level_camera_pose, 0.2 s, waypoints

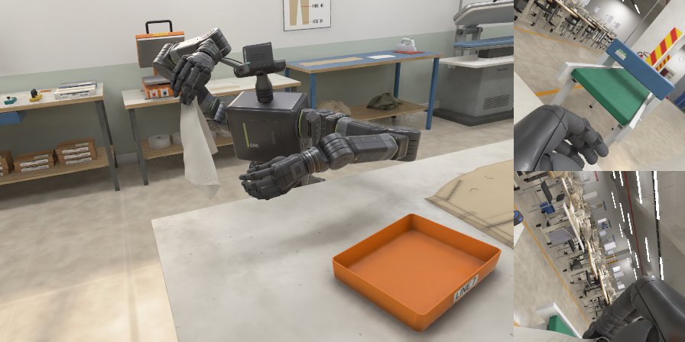R -185 193 926, -50 73 -46, 21 -41 -89, 0, tips 14 41 125, 23 48 125, 6 48 126, -13 47 122, -28 49 109. L -42 371 846, -91 26 32, 33 0 94, 31, tips 15 -24 125, 21 -70 125, 4 -70 125, -13 -71 121, -27 -72 109. Camera 1407, -2 39 92, 100 6 0
R454548481450573454521459411000t500500500i500500500m500500500r500500500l500500500 L489593461409526532533500594031t500500500i500500500m500500500r500500500l500500500

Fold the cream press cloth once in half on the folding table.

R455547482445566449532460414000t505531485i496485493m499491495 L490593461409526532533500594031m500501500
